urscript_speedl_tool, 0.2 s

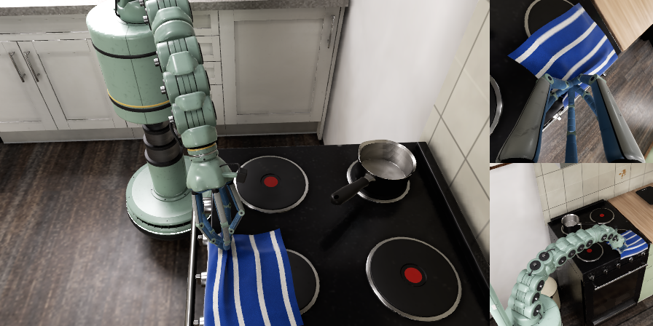R -50 749 468, 19 85 -50, -98 17 -9, 0, tips 0 -1 191, 6 -2 193, 2 3 194, -4 6 189, -7 -2 191. Camera 1698, -1 73 69, 100 1 0

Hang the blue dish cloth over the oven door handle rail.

speedl(in_tool([0.071, -0.007, -0.161, -0.04, -0.06, 0.09]), a=5)
rq_move(139)
set_thumb([0.000, 0.000, 0.000])
set_index([0.000, 0.000, 0.000])
set_middle([0.000, 0.000, 0.000])
set_ring([0.000, 0.000, 0.000])
set_little([0.000, 0.000, 0.000])
